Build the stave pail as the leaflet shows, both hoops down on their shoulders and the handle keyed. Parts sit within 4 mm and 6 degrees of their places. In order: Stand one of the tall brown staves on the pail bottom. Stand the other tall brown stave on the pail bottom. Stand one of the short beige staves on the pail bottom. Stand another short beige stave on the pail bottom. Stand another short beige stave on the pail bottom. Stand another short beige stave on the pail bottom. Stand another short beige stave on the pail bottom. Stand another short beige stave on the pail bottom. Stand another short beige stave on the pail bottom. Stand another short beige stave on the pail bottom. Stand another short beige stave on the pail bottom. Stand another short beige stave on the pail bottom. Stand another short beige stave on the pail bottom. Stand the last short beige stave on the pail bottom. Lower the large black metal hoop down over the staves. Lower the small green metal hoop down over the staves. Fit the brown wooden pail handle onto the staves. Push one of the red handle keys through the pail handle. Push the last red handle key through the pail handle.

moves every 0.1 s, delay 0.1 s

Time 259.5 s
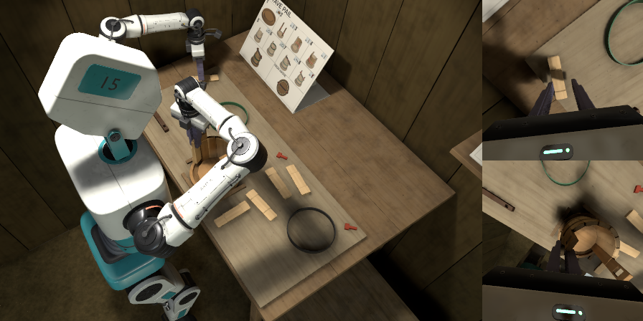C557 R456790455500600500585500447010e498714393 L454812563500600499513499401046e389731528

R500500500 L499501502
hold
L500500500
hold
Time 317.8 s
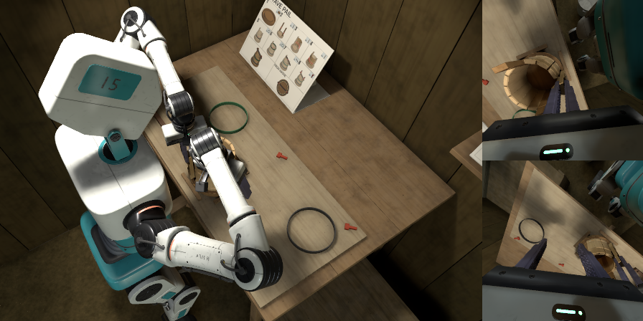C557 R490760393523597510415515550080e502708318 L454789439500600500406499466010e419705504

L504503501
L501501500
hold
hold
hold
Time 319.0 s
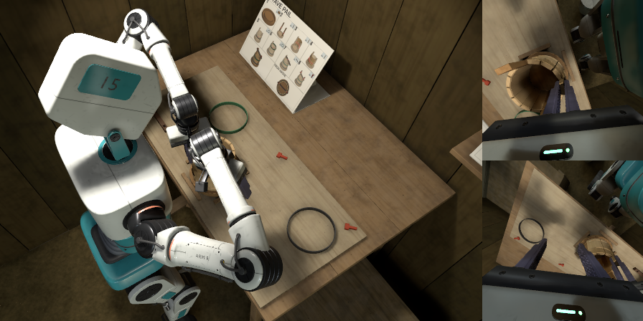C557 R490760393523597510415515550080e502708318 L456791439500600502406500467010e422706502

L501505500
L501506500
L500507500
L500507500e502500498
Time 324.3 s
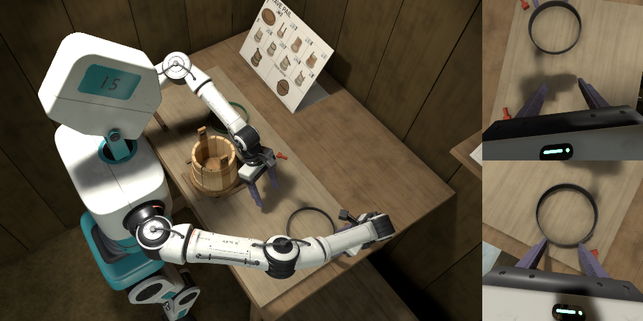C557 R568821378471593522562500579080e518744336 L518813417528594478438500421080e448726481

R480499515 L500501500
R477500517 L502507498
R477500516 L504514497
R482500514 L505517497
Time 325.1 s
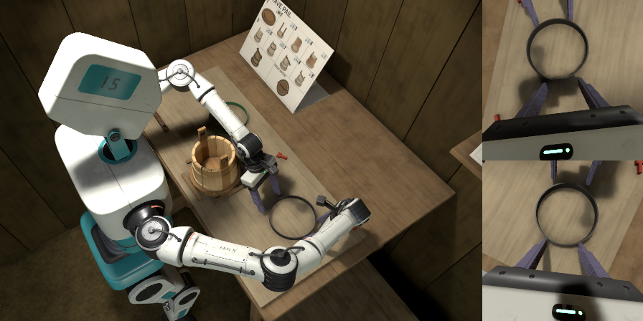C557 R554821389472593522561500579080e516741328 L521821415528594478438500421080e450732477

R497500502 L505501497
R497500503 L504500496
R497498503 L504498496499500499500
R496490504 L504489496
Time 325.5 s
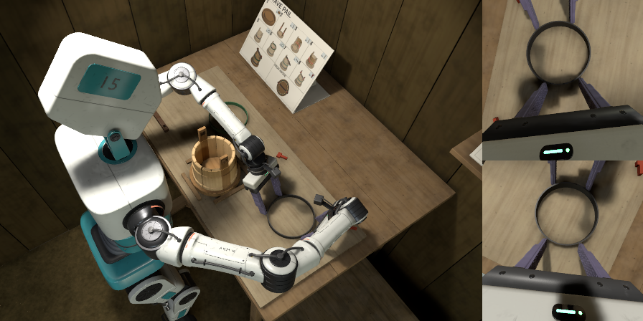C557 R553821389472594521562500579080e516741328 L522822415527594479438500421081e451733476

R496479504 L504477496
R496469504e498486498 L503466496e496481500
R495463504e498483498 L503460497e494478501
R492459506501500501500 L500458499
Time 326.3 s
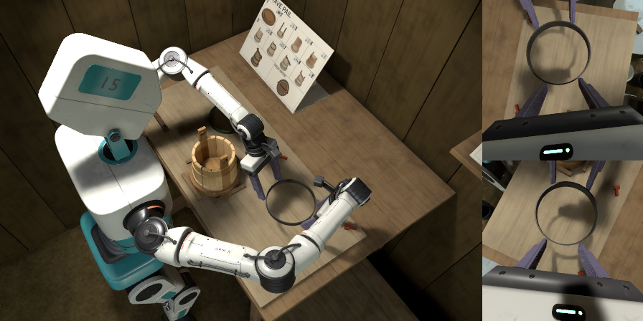C557 R548795392474594521563500577080e513729324 L517795418526594479437500422080e443717483

R471468518501502502500 L480466513498502498500
R471469519501502502500 L479468513498502499500
R470470520502502502500e496486500 L478469514498502499500
R468471520502502502500 L477471514499503499500
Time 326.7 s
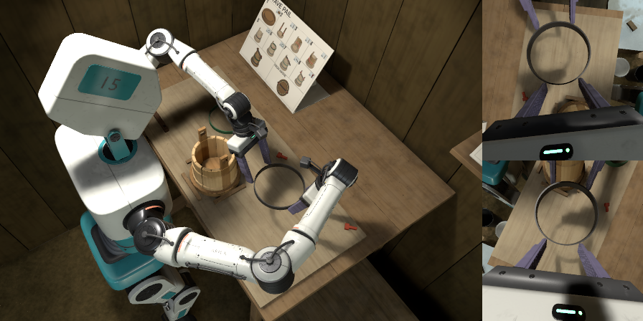C557 R537781399474594522566500575080e511724322 L507782426526594478435500424080e434710493

R467473521501502502500 L476472515499503499500
R466475522501502502500 L475474516
R465477523502502502500 L474476517498502498500e470490521
R464480523502502502500 L472479517498503498500
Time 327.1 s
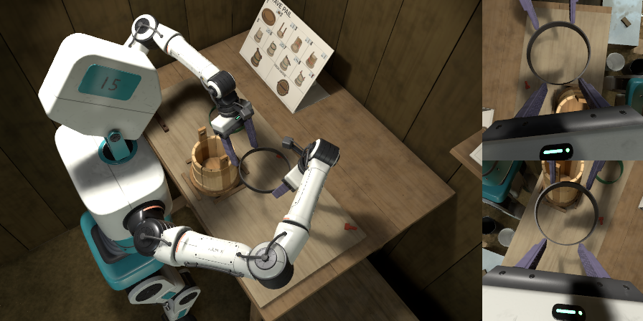C557 R524771407475594523569500573081e510719324 L495771434525594477432500426081e422705502

R463482524 L471482518499503499500
R462486525502502501500 L470486518499503499500
R461489525502502501500e497486511 L469490519499503499500
R460493525502502502500e497486512 L468494519499503499500
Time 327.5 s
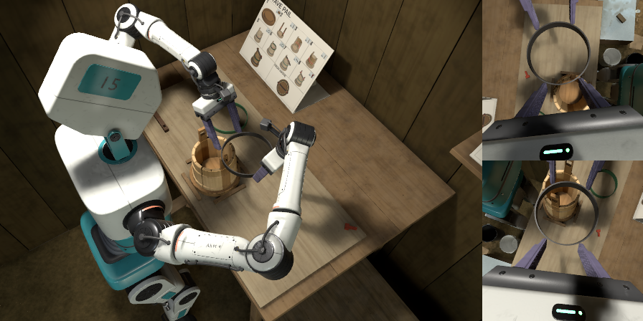C557 R510764416477594524571500570081e509713328 L482764444525594476430500429081e407705512

R460498526 L468497519499503499500
R461503526502502502500 L469502519499503499500
R462506525502502502500 L470506519499503499500
R467507522 L475507515498503499500e469513512
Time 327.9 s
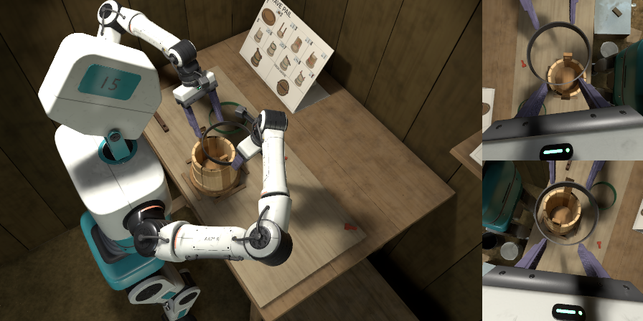C557 R494765425477594525573500568081e509709335 L467765455524594475428500431081e392711520

R474507518502501502500 L482507510
R483504512 L490505504499502499500
R490501508502500502500 L496502500
R494500506
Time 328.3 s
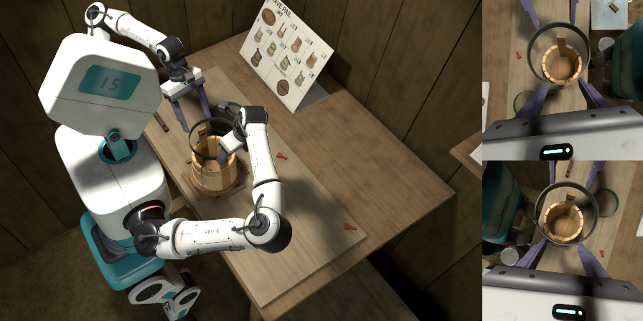C557 R486768430477594525574500567081e509708339 L459768460523594474426500432081e385714523

hold
hold
hold
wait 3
R496501504502500501500 L502502496
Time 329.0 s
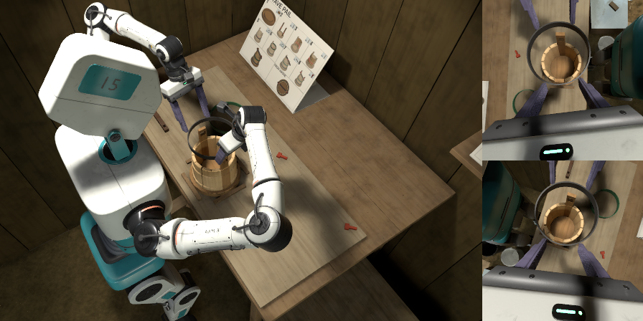C557 R485768430477594525574500567081e509708339 L459768460522594475426499432081e385714523

R495504504 L501505495499501497500
R496507504e500499501 L502508495
R497510504 L503511496498501498500
R497515505 L503516496
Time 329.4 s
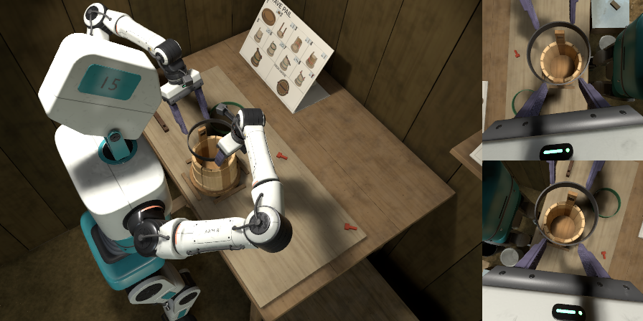C557 R485771430477594525574500567081e509708339 L458772460523594475426500432081e384715524

R497521505 L503520496
R497524504 L503523496
R497524504 L503524496
R497524504 L503523496
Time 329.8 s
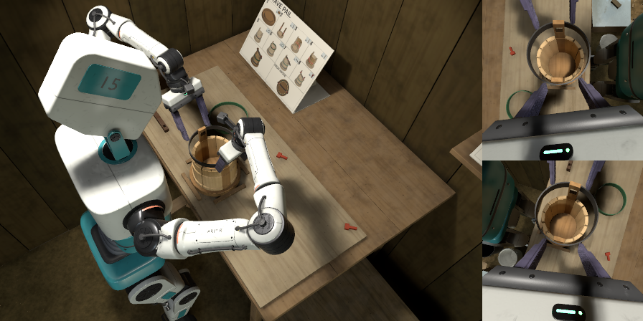C557 R485782430477594526574500567081e511712339 L459782460523594475426500432081e385719525

R497522504 L503522496
R497521504 L502521496e502505501
R497520504 L502519496
R497518504e502504505 L503517496
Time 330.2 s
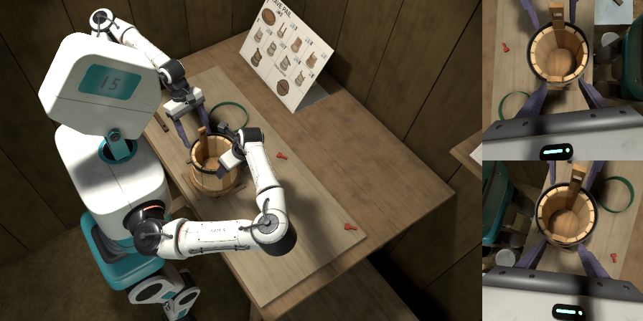C557 R485792430477594526575500567081e513716340 L458792460523594474426500433081e386722526

R497517504 L503517496
R497518504 L503518496
R497520504 L503519495
R497520504 L503520496
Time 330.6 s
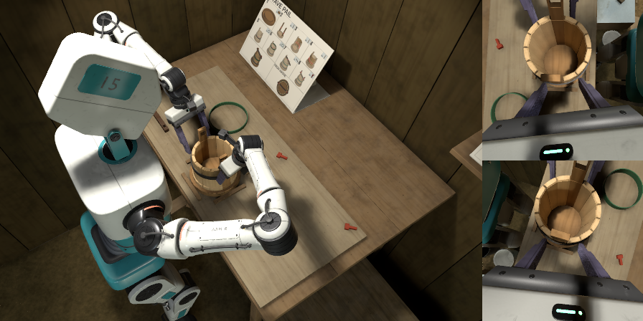C557 R485800430477594526575500567081e514718342 L458801460523594474426500433081e387726527

R497520505 L503520496
R497520505 L503519496
R497518504 L503516496
R497513504 L503512496
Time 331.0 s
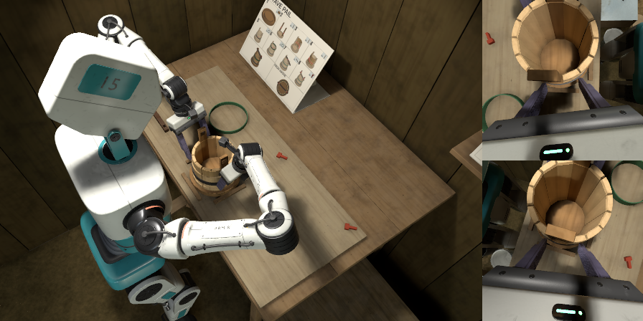C557 R485809430477594526575500567081e516722344 L458810460523594474426500433081e389730527

R497509504 L503508496
R498506504 L503506496
R498504505 L503504496
hold
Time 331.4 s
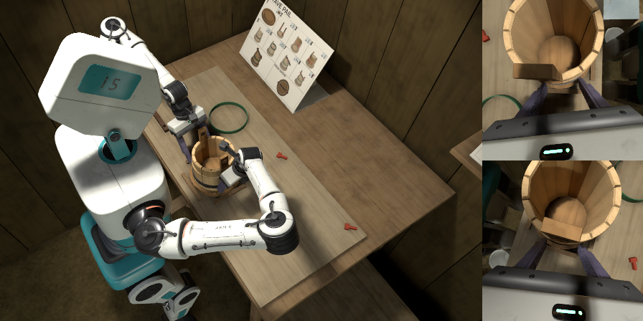C557 R485812430477594526575500567081e516723344 L458813460524594475426500433081e390731528

R497502504 L503501496
hold
hold
R501500500 L499500500
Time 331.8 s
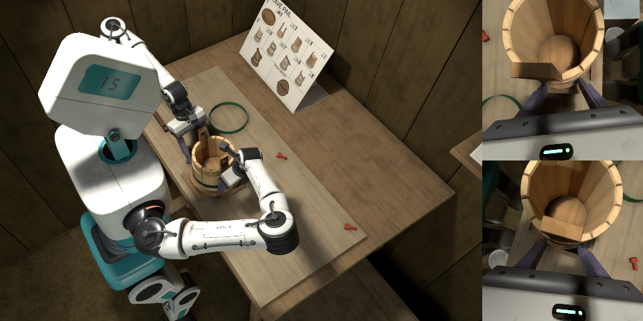C557 R485813430477594526574500567081e516723344 L458813460524594474426500433081e390731528

R504499496 L495499504
R508498492 L491498508e482499502
R512496490500500500500e498498487 L490495512
R519493493500501500500 L491494520500501500500
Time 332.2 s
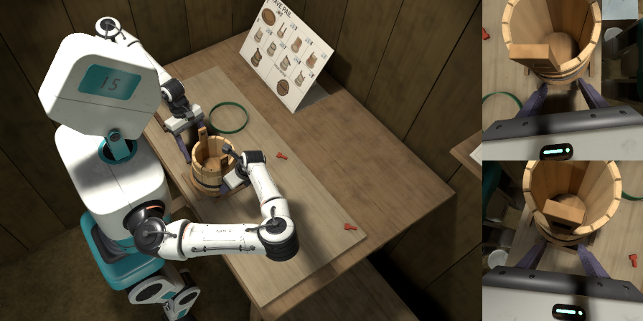C557 R488812427476593527574500567080e516724339 L455812464525593473426500433080e383732528

R527491500500502500500 L493495530500502500500
R533491515500502500500 L501498539500503500500
R535493529499503500500 L509501545500503501500
R533494538499503500500 L513502547500503501500
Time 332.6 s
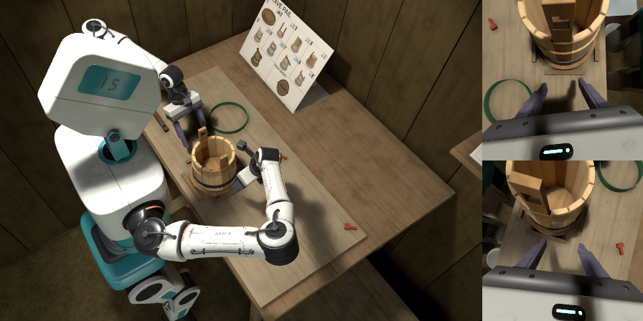C557 R502808433477593527577500564080e516725342 L456811480523593472423500436080e373735529

R529495542500503499500e501501539 L513502547501504500500
R522497545501503499500e499502543 L512502547501504500500
R515499549501503499500 L513501547500503500500
R505502551500504499500 L513502547500503500500
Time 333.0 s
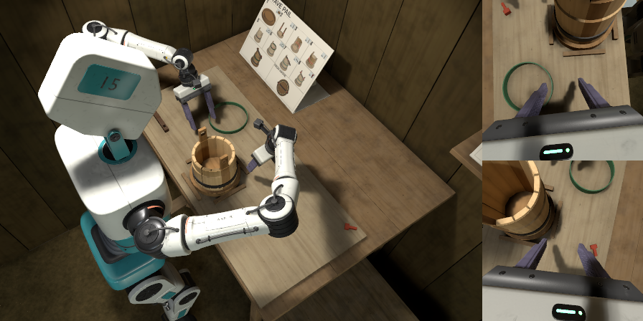C557 R512806453478593528579501561080e516727361 L462811501521593470420499440080e374736529

R495504551500504499500 L513502547501504500500
R487505550501503499500 L512502547501504500500e518498500
R481507547501503499500 L512501546501503500500
R475508545501504500500 L511501539501502499500
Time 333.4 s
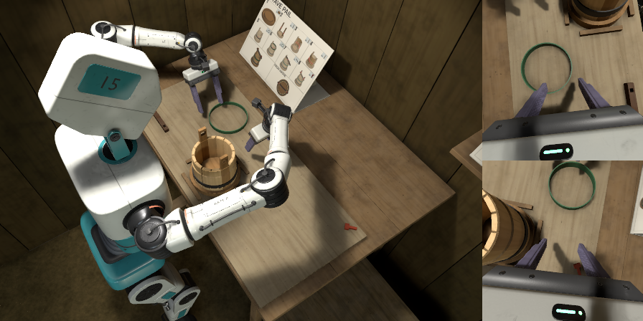C557 R508809474479594529582501557080e511731382 L468812522519593469416499445080e382737529

R472508542501504500500 L509502530501502499500
R474508533501503499500 L505501519
R479506525e484501522 L502500510
R487504515 L501500504501500500500
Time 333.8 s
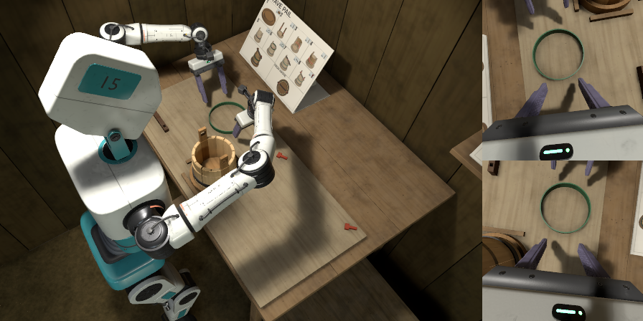C557 R497812490480593530584501554080e503734396 L470813531519593469415500447080e387738529

R493501508501501500500
hold
hold
hold
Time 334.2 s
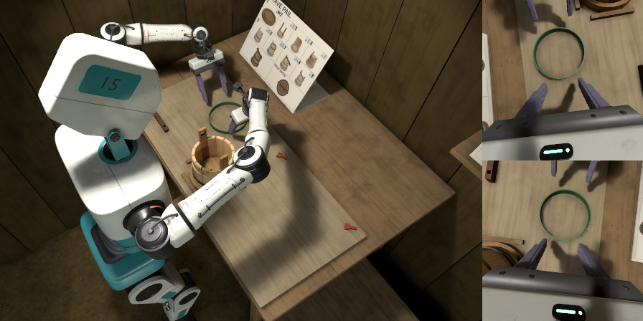C557 R495812492481593531585500553080e502734398 L470813531519593470415500447080e387738529

hold
hold
R499508501 L502507497
R497515503 L503514494
R496518504 L503517494
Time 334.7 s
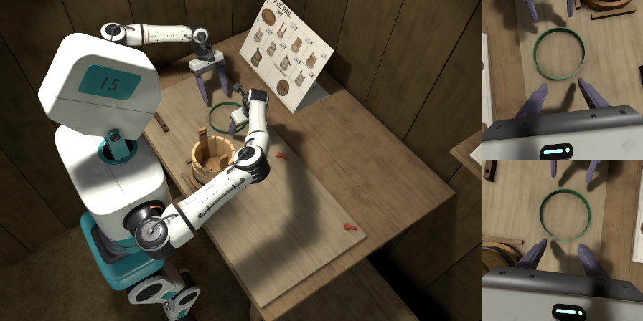C557 R495816492481593531585500553080e501736399 L471816530519593470415500447080e387739529

R497516504 L502516496
R498512504 L502512496
R498507504 L502507496
R497503505 L503503496
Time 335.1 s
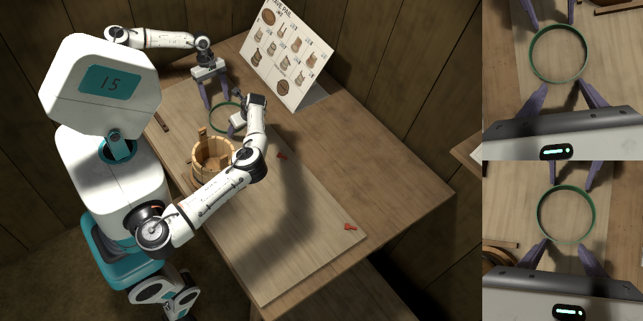C557 R494821494481593531585500553080e500739401 L472821528519593470415500447080e389741529

R496501505 L503501495
R497500504 L503500496
R498498505 L503498495
R497489505 L503490495
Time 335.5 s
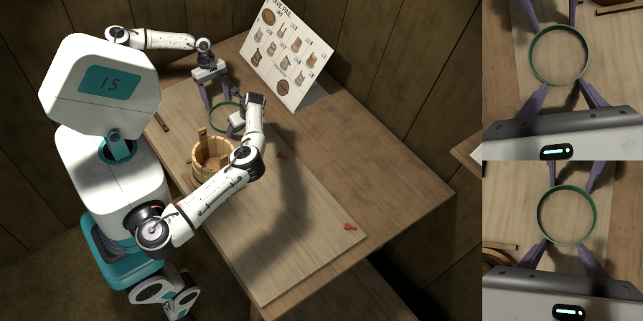C557 R493821495481594529585501553080e499740402 L473821527519594471416500446080e389741529

R497478505 L502479495
R496467504 L502468494
R497461503 L502461494
R497458501 L502458491e497482498
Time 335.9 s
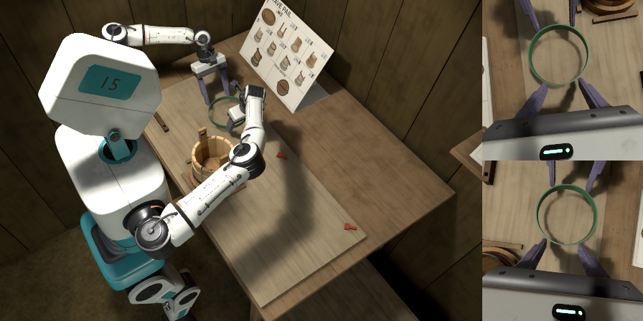C557 R493809495481594529585500553080e499733401 L472809527519594471416500446081e388736529

R496457496 L501458486
R495459489 L500460479
R493462483 L499463473
R493464480e508472476 L499466470
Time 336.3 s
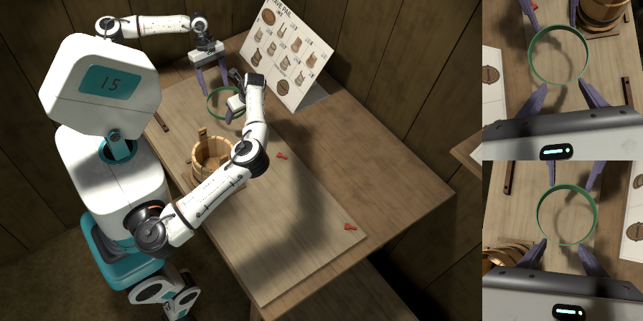C557 R492793488482594529585500553080e502723394 L472792521519594472416500446081e385729528

R493465479 L498466469
R492466477 L498467468
R492468476 L498468466
R492469474 L497470465
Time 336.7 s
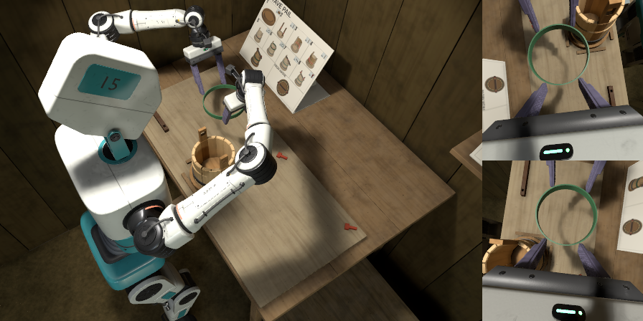C557 R490779477482594529585500553081e504712382 L470779510519594472416500446081e383724527

R492470473 L497472463
R492473471 L497474461
R491476469 L496476460e500486495
R491480468 L496480458
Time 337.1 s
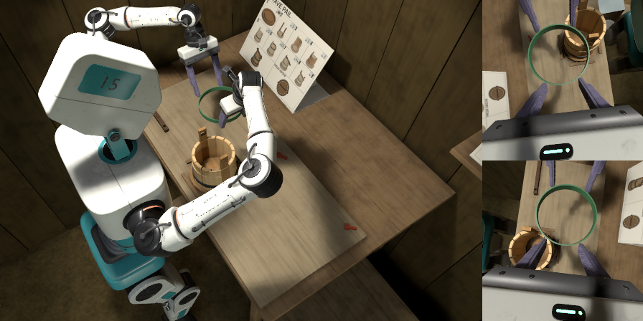C557 R488768462482594530585500553081e506705368 L467768495519594472416500446081e382719525

R491483466 L496484456
R491488465e501492463 L496490455
R491494464 L496495454
R490500463 L495501454
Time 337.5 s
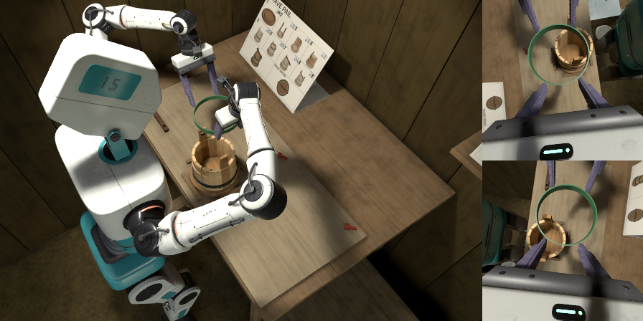C557 R485764445482594529585500553081e507702351 L464764478519594472416500446081e383715523

R491505465 L496505455
R492507472 L497507462
R493507480 L498507470
R495505490 L500505480e504496498
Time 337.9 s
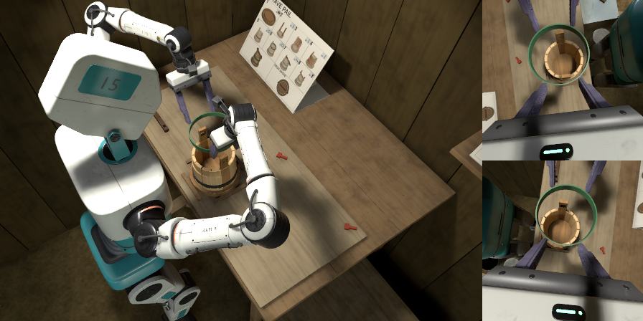C557 R482767431482594529585500553081e507705337 L462767464518594472416500446081e386712522

R496502497 L501503487
hold
L502499494498501499500
hold
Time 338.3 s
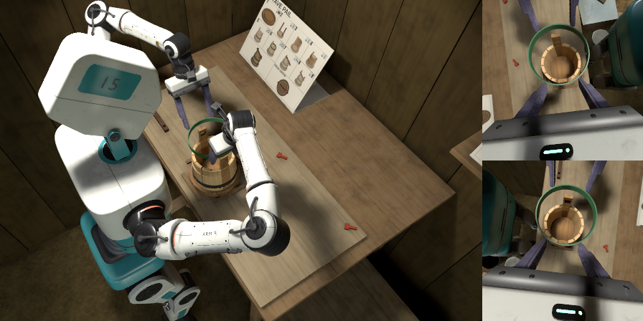C557 R482768429482594529585500553081e507705336 L461768462518594472416500446081e387711522

hold
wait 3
R498502503505501503500 L503498493501501501500
R499506502509501505500 L504497492504501503500
R500509502510500506500 L505499491505501503500
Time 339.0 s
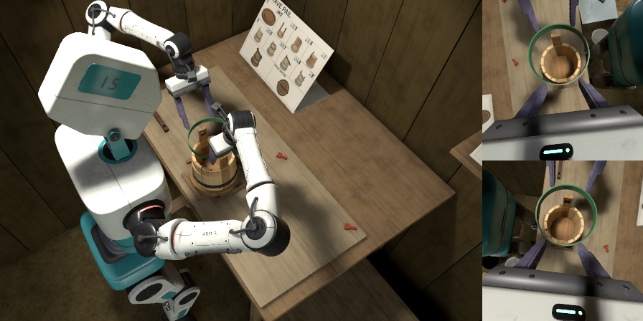C557 R482769429480593531585500553081e508709332 L462768461516595474416499446081e390709520

R499511503508500505500 L504502493504501502500
R497510505 L502506495502501501500
R497507506503501502500 L502508496
R496503507 L501506497
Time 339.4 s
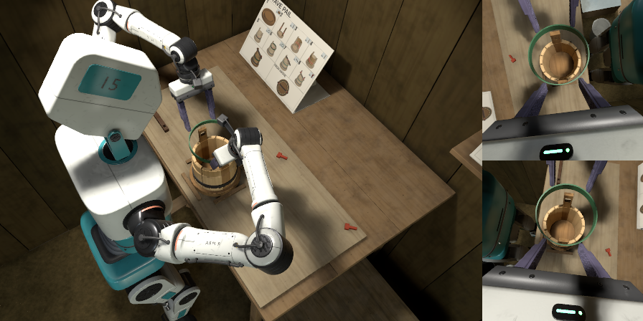C557 R482774428476589538585500553081e509714328 L462769461511598481416499446081e394707518

R495500508 L500502498
R495500508 L500502498
R496501507 L501503497498501498500
R498503506501500500500 L502508496497501497500
